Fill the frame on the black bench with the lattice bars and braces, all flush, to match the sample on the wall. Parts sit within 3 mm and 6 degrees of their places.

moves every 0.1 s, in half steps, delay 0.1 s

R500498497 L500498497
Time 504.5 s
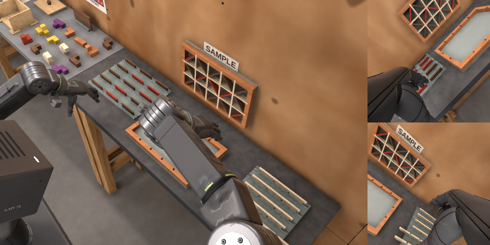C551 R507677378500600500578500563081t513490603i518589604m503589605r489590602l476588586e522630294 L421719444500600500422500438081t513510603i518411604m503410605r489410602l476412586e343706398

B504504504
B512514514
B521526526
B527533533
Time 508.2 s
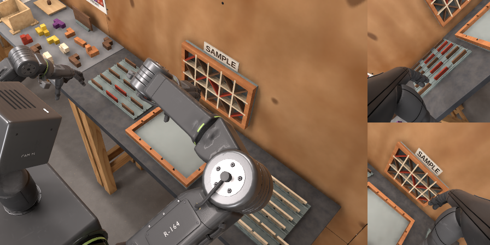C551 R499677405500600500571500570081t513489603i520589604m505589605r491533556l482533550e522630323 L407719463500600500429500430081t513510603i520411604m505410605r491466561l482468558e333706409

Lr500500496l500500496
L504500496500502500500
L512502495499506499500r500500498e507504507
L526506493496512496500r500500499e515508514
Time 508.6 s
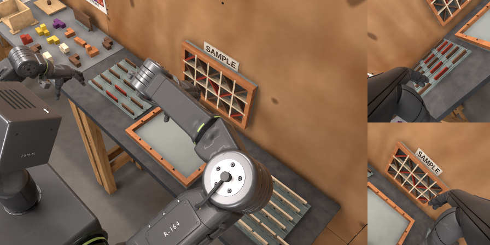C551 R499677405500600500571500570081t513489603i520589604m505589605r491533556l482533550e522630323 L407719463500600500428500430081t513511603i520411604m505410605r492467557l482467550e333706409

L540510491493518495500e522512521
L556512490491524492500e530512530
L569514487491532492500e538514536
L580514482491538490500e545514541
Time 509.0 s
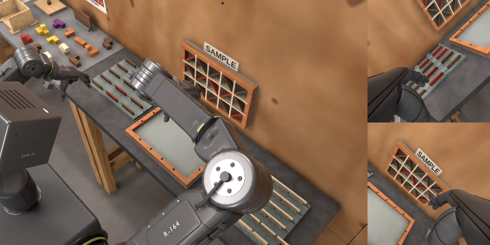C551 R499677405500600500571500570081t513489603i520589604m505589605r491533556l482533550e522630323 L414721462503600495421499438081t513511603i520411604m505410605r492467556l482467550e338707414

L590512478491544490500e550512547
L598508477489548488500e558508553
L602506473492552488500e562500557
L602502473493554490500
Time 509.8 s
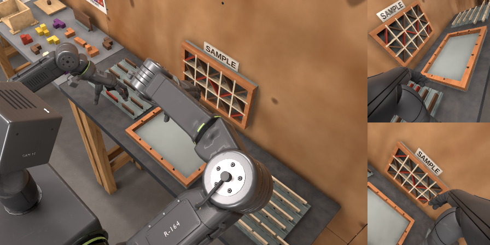C551 R499677405500600500571500570081t513489603i520589604m505589605r491533556l482533550e522630323 L443723455506599484401503485081t513511603i520411604m506410605r492467556l482467550e355706430

L563488495506542497500e554446548
L551486506507538499500e544434544
L537484515510532499500e539430538
L526482525510526499500e531428531
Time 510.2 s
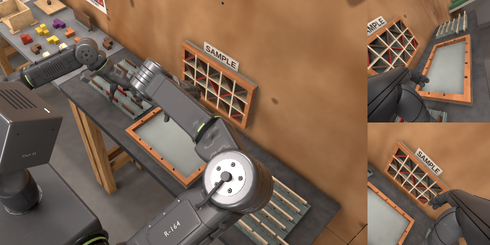C551 R499677405500600500571500570081t513489603i520589604m505589605r491533556l482533550e522630323 L454722454502599486401504511081t513511603i520411604m506410605r492467556l482467550e364698438

L512482535511520501500e521432524
L502480541511516501500e516436518
L495480545511510501500e508440512
L489478545511506501500e505444509
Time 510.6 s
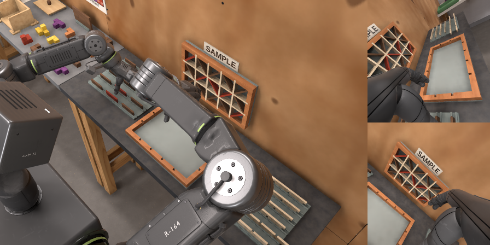C551 R499677405500600500571500570081t513489603i520589604m505589605r491533556l482533550e522630323 L457719460500600491403502524081t513511603i520411604m506410605r492467556l482467550e368687443

L486480545510504499500e503452506
L484480542510502499500e501458504
L484482536e500464503
L484484530507500499500e499470501
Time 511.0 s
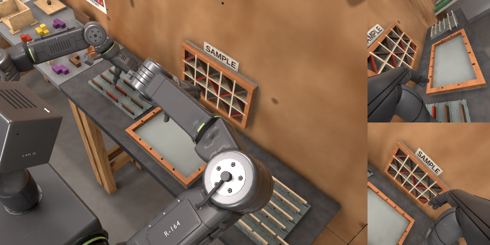C551 R499677405500600500571500570081t513489603i520589604m505589605r491533556l482533550e522630323 L455716468500600496404501527081t513511603i520411604m506410605r492467556l482467550e368678444

L486488520e499480501
L491492511
L496496504503498500500
hold
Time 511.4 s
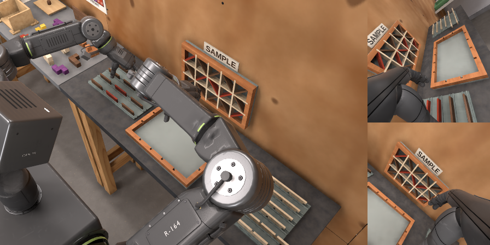C551 R499677405500600500571500570081t513489603i520589604m505589605r491533556l482533550e522630323 L453714472500600499404501527081t513511603i520411604m506410605r492467556l482467550e367674444

hold
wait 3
L500496494
L499496493
hold
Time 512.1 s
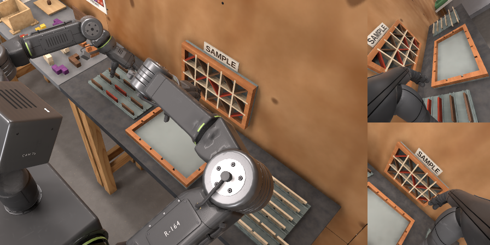C551 R499677405500600500571500570081t513489603i520589604m505589605r491533556l482533550e522630323 L453714473500600500404500527081t513511603i520411604m506410605r492467556l482467550e367674444

hold
hold
hold
R497500497500502503500
R490506495504504513500e503502497
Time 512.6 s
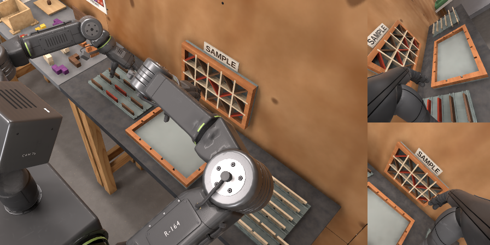C551 R499677405500600500571500570081t513489603i520589604m505589605r491533556l482533550e522630323 L453714472500600500404500527081t513511603i520411604m506410605r492467556l482467550e367674443

R478516493505512530500e507504493
R462526491510522553500e511506485
R442532490511536576500e515510481
R426530489513552601500e518512473
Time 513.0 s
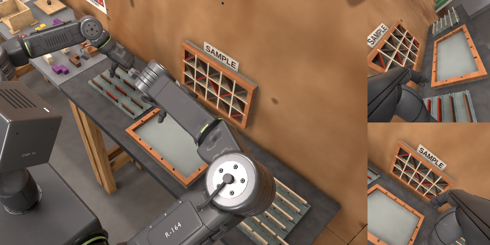C551 R495679405482598504575512565081t513489603i520589604m505589605r491533556l482533550e523630322 L453714472500600500404500527081t513511603i520411604m506410605r492467556l482467550e367674443

R416520490510570625500e523514466
R414498494503592647500e526516458
R423474501495612668500e530520452
R450450513483632685500e530524446
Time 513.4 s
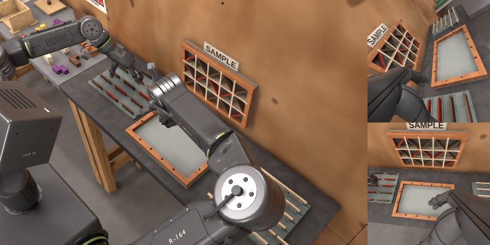C551 R479682405429565527570562535081t513489603i520589604m505589605r491533556l482533550e526631317 L453714472500600500404500527081t513511603i520411604m506410605r492467556l482467550e367674443

R490436525469650699500e532528442
R542432532456660714500e530532438
R597446534445668726500
R648476521440670733500
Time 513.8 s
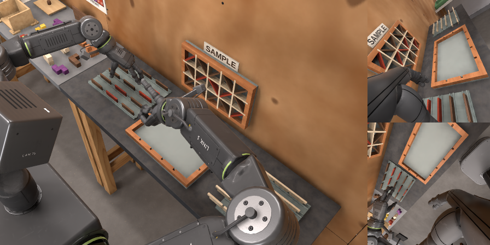C551 R480668412457490590463593493081t513489603i520589604m505589605r491533556l482533550e532636305 L453714472500600500404500527081t513511603i520411604m506410605r492467556l482467550e367674443

R684518499440672736500
R700562469443672733500
R696602434451672724500e516536434
R677634401459670709500e512534438
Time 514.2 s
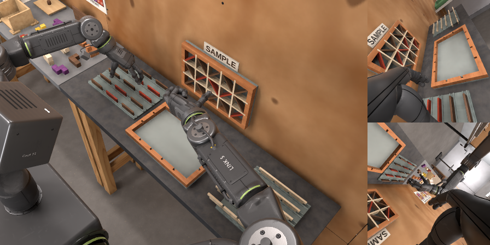C551 R514675411547531583413497550081t513489603i520589604m505589605r491533556l482533550e536642294 L453714472500600500404500527081t513511603i520411604m506410605r492467556l482467550e367674443

R642650373464668685500e509530444
R606652357469660660500e506528449 L500498497
R571642351470650634500e504524456
R540624356473634608500e502520463
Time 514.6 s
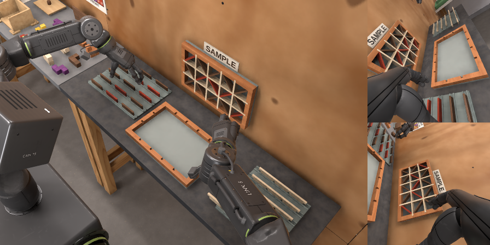C551 R533698391540586533496466594081t513489603i520589604m505589605r491533556l482533550e537646287 L453714472500600500404500527081t513511603i520411604m506410605r492467556l482467550e367674443

R517600372474612582500e500514473
R503576395475588560500
R497550425481562539500
R497528455487536522500
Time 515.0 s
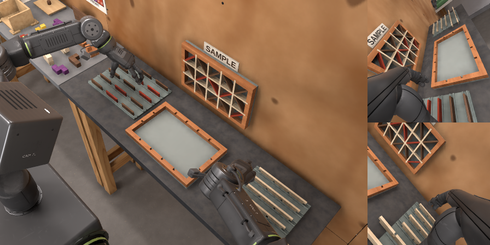C551 R536715371507600505562492578081t513489603i520589604m506589605r491533556l482533550e537650281 L453714472500600500404500527081t513511603i520411604m506410605r492467556l482467550e367674444

R497512476494518511500
hold
hold
hold
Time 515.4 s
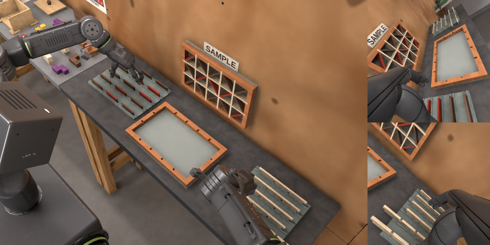C551 R535718367500600500571500570081t513489603i520589604m506589605r491533556l482533550e537650279 L453714472500600500404500527081t513511603i520411604m506410605r492467556l482467550e367674444

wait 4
R497498497
hold
hold
hold
R520514490t500502501i500494501m500497500e503524489
R542530484t500508501i500489501m500492500e507550475
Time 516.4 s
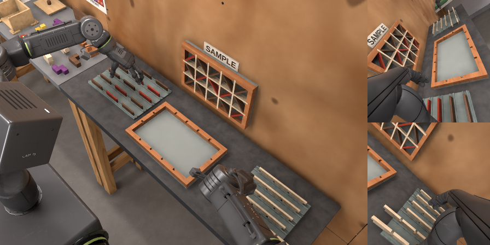C551 R535717367500600500571500571081t513489603i520589604m506589605r491533556l482533550e537651279 L453714472500600500404500527081t513511603i520411604m506410605r492467556l482467550e367674444

R562550477t500511501i500486501m500488500e509576462
R572566473499500499500t500512500i500488500m500488500e508576464
R568576471t500512500i500489500m500488500
R555580475t500512500i500489500m500488500
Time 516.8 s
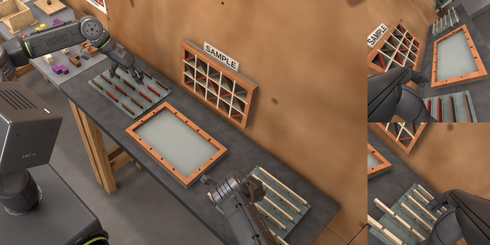C551 R543724364500600500571500571063t513500604i520574606m505578605r491533556l482533550e538660275 L453714472500600500404500527081t513511603i520411604m506410605r492467556l482467550e367674444

R536572484t500514500i500488500m500488500e503546492
R519560491t500512500i500488500m500488500
R509538495t500511500i500494500m500488500
R503518497t500509500i500494500m500495500
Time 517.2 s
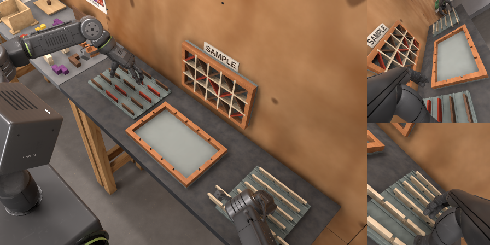C551 R551737361500600499571500571030t513517605i520558606m505561605r491533556l482533550e539669273 L453714472500600500404500527081t513511603i520411604m506410605r492467556l482467550e367674444

Rt500503500m500495500
Rt500503500
Rt500503499i500497499m500496499r500500499l500500499
Rt500501500i500500499m500499500l501500500
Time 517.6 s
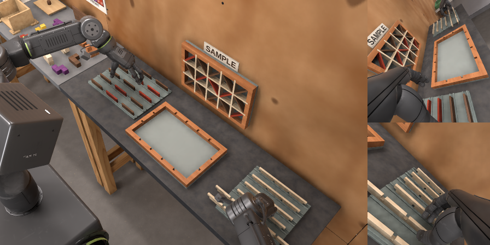C551 R551739361500600499571500571019t513523605i520554606m505555605r491533556l482533550e539669273 L453714472500600500404500527081t513511603i520411604m506410605r492467556l482467550e367674444

R497504500t500501500
R493514501501498501500i500501500
R493524501
R494528500
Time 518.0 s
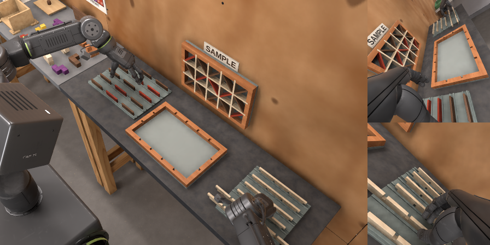C551 R551740361500600500570500571017t513524604i520554605m505554605r491533555l483533550e539669273 L453714472500600500404500527081t513511603i520411604m506410605r492467556l482467550e367674444

R496524498
hold
hold
hold
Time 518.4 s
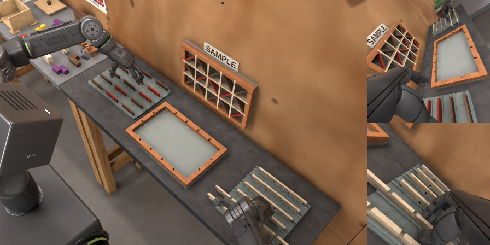C551 R550744361500600500570500571017t513525604i520554605m505554605r491533555l483533550e540671274 L453714472500600500404500527081t513511603i520411604m506410605r492467556l482467550e367674444

hold
Rt500507499i499496499m499494497
R500500497
Rt500507499i499496499m499494497
Rt501507499i499496499m499495498
Rt501507499i499496499
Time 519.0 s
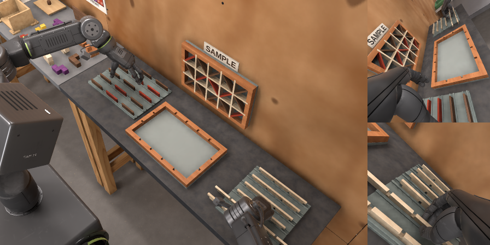C551 R550744361500600500570500571006t513531604i519550604m504549603r491533555l483533550e539671274 L453714472500600500404500527081t513511603i520411604m506410605r492467556l482467550e367674444

Ri499496499m499496499
Rt501507499
Rt501509498m500495498
Ri500496499
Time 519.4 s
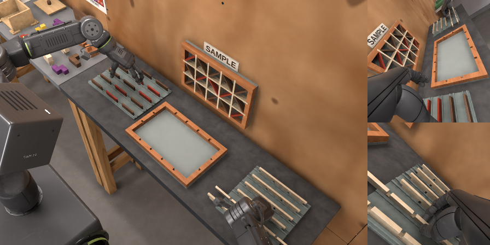C551 R550744361500600500570500571002t513533605i518548604m503547603r491533555l483533550e539671274 L453714472500600500404500527081t513511603i520411604m506410605r492467556l482467550e367674444

Rm501495497
hold
hold
R499482499
R499464501
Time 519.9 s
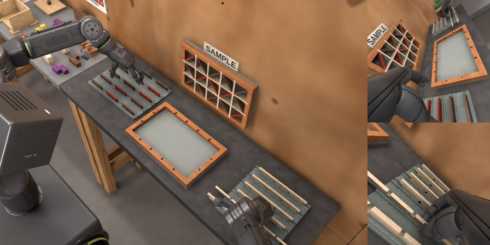C551 R550744361500600500570500571002t513533605i518548604m504547602r491533555l483533550e539671274 L453714472500600500404500527081t513511603i520411604m506410605r492467556l482467550e367674444

R489438518501500499500
R474426537
R452434567504498499500e514468560
R436454590506496497500e518470592
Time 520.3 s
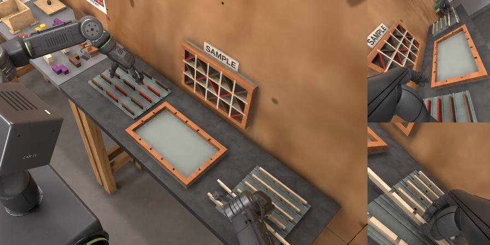C551 R549736363500600500570500571002t513533605i518548604m504546602r491533555l483533550e539669274 L453714472500600500404500527081t513511603i520411604m506410605r492467556l482467550e367674444

R425476608507496499500e518480616
R422490613509496498500e511490630
R420494617509496498500e502494638
R418496619509496498500
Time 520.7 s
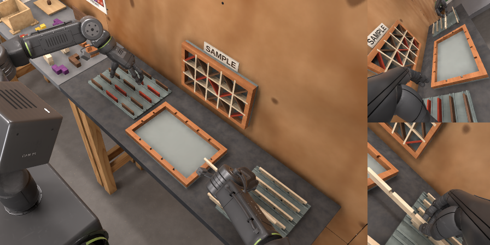C551 R537730382501600504569496573002t513533605i518548604m504546602r491533555l483533550e542664296 L453714472500600500404500527081t513511603i520411604m506410605r492467556l482467550e367674444

R417500617509496498500
R417504617509496498500
R416504616509496498500e467512631
R416500616509496498500e456508631
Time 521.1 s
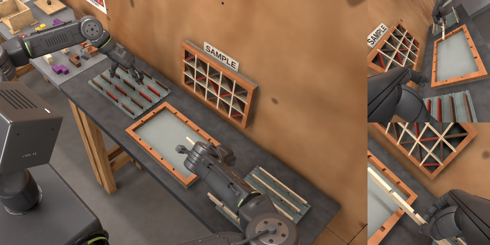C551 R523731401502600508567493574002t513533605i518548604m504546602r491533555l483533550e539666318 L453714472500600500404500527081t513511603i520411604m506410605r492467556l482467550e367674443

R417498614509496498500
R419498613509496498500
R422504610509496498500
R428514602509496498500e437530597
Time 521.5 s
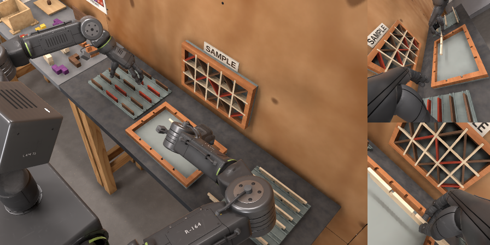C551 R510731421503599511565489575002t513533605i518548604m504546602r491533555l483533550e530668337 L453714472500600500404500527081t513511603i520411604m506410605r492467556l482467550e367674443

R443524580e443526578
R462532553e457530554
R480526526e474522531
hold
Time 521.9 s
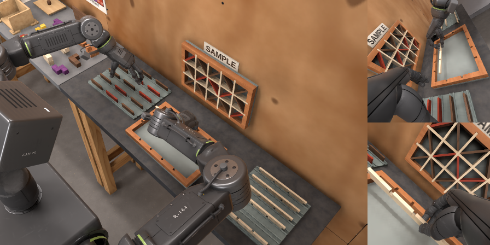C551 R501734433504599514564487575002t513533605i518548604m504546602r491533555l483533550e523671347 L453714472500600500404500527081t513511603i520411604m506410605r492467556l482467550e367674443

hold
hold
R500498497501500499500
hold
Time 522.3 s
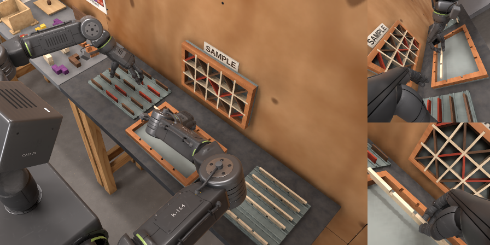C551 R500736434504599515564486575002t513533605i518548604m504546602r491533555l483533550e522673348 L453714472500600500404500527081t513511603i520411604m506410605r492467556l482467550e367674443

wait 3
R502498496
hold
R502498496
hold
hold
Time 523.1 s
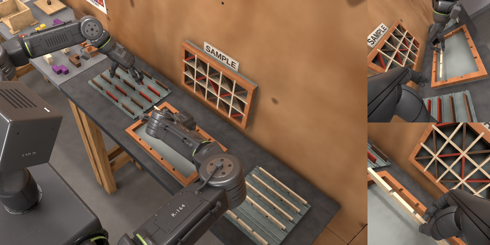C551 R500736434504599515564486575002t513533605i518548604m504546602r491533555l483533550e522673348 L453714472500600500404500527081t513511603i520411604m506410605r492467556l482467550e367674443

R501500499490498504500
R501500499483496508500
R501502501480496510500
R500502500485496508500
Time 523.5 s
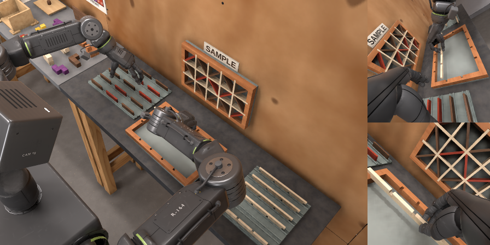C551 R500737434501600508563493577002t514533605i518548604m504546602r491533555l483533550e521672349 L453714472500600500404500527081t513511603i520411604m506410605r492467556l482467550e367674443

R499506499491498505500
R497508497
R497508497
R496506501
